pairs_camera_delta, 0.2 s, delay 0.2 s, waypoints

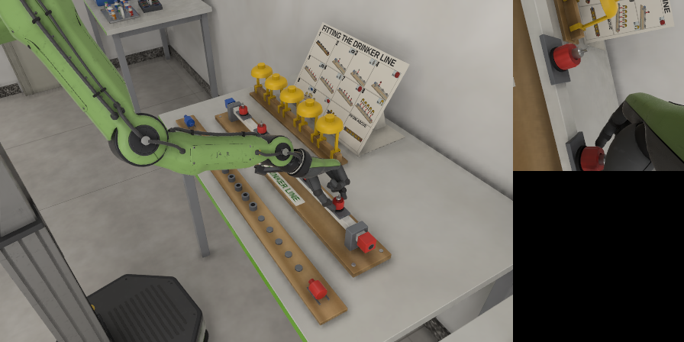R 193 70 980, 50 85 19, 65 -51 56, 19, tips 15 23 124, 15 71 125, 6 43 74, -10 40 66. Base. Camera 786, -7 -77 -63

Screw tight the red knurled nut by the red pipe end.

position x=+0 y=+0 z=+0 rotation rx=+0.5 ry=+0.2 rz=+0.8 grip=-19 thumb thumb_x=+1 thumb_y=+18 thumb_z=-4 index index_x=+2 index_y=-18 index_z=-4 middle middle_x=+0 middle_y=+0 middle_z=-2 ring ring_x=+0 ring_y=+0 ring_z=-3 | base forward=+0 left=+0 turn_left=+0.0
